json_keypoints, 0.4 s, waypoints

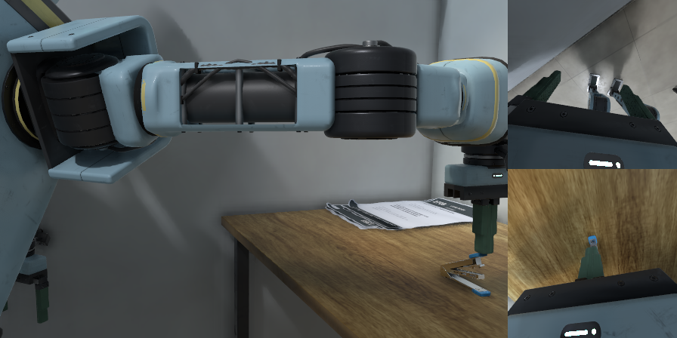R 431 -683 826, -4 -4 -100, -69 72 0, 0. L 317 190 595, 0 0 -100, 0 -100 0, 110. Camera -429 -737 1055, 88 45 -14, 46 -89 0
{"right": {"points": [434.8, -678.5, 946.3, 437.5, -690.2, 826.5, 423.6, -675.8, 826.4]}, "left": {"points": [317.2, 190.4, 715.3, 317.2, 125.4, 595.3, 317.2, 255.4, 595.2]}}

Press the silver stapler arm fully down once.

{"right": {"points": [428.1, -685.2, 928.1, 431.6, -696.6, 808.3, 417.6, -682.0, 808.2]}, "left": {"points": [317.3, 190.3, 715.3, 317.3, 125.2, 595.4, 317.3, 255.2, 595.3]}}
